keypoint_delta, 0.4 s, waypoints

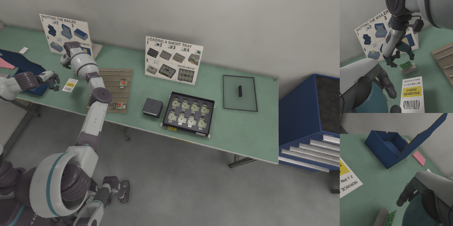R -776 1036 862, 0 99 17, -100 -1 2, 45, tips 22 13 153, 22 102 154, 8 55 93. L -784 947 634, -1 100 0, 21 0 -98, 6, tips 24 -39 133, 26 -77 135, 9 -55 93. Base. Camera 1112, -1 91 41, 100 1 0

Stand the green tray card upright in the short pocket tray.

R500514502504500500496500500t500500500i500500500m500499500 L499499501501501495499500504t500501500i500499501m500500500 B500500500
